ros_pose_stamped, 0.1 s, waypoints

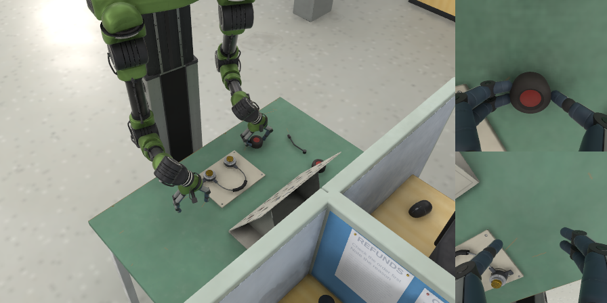R 446 -202 942, 0 1 -100, -22 -98 -1, 92, tips 0 -55 145, 12 54 146, -12 54 146. L 254 230 866, 0 0 -100, 17 99 0, 55, tips 0 37 134, 12 -35 133, -12 -36 134. Base. Camera 1346 -614 2307, -57 36 -74, 53 85 0
right_pose: {position: {x: 0.4465, y: -0.2020, z: 0.9423}, orientation: {x: -0.994, y: 0.109, z: -0.001, w: 0.003}}
right_gripper: {position: 0.0924}
right_thumb: {thumb_x: 0.0000, thumb_y: -0.0552, thumb_z: 0.1453}
right_index: {index_x: 0.0115, index_y: 0.0543, index_z: 0.1464}
right_middle: {middle_x: -0.0115, middle_y: 0.0542, middle_z: 0.1461}
left_pose: {position: {x: 0.2539, y: 0.2296, z: 0.8655}, orientation: {x: -0.084, y: -0.996, z: 0.001, w: 0.001}}
left_gripper: {position: 0.0555}
left_thumb: {thumb_x: 0.0000, thumb_y: 0.0371, thumb_z: 0.1344}
left_index: {index_x: 0.0115, index_y: -0.0349, index_z: 0.1330}
left_middle: {middle_x: -0.0115, middle_y: -0.0360, middle_z: 0.1344}
base: {forward: 0.0000, left: 0.0000, turn_left: 0.000}

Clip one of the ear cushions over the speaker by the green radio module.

right_pose: {position: {x: 0.4752, y: -0.2383, z: 0.9421}, orientation: {x: -0.995, y: 0.100, z: -0.001, w: -0.001}}
right_gripper: {position: 0.1261}
right_thumb: {thumb_x: 0.0000, thumb_y: -0.0749, thumb_z: 0.1460}
right_index: {index_x: 0.0115, index_y: 0.0742, index_z: 0.1467}
right_middle: {middle_x: -0.0115, middle_y: 0.0741, middle_z: 0.1464}
left_pose: {position: {x: 0.2719, y: 0.2218, z: 0.8979}, orientation: {x: -0.035, y: -0.999, z: 0.003, w: -0.031}}
left_gripper: {position: 0.0382}
left_thumb: {thumb_x: 0.0000, thumb_y: 0.0281, thumb_z: 0.1324}
left_index: {index_x: 0.0115, index_y: -0.0299, index_z: 0.1350}
left_middle: {middle_x: -0.0115, middle_y: -0.0290, middle_z: 0.1341}
base: {forward: -0.0001, left: 0.0000, turn_left: 0.000}
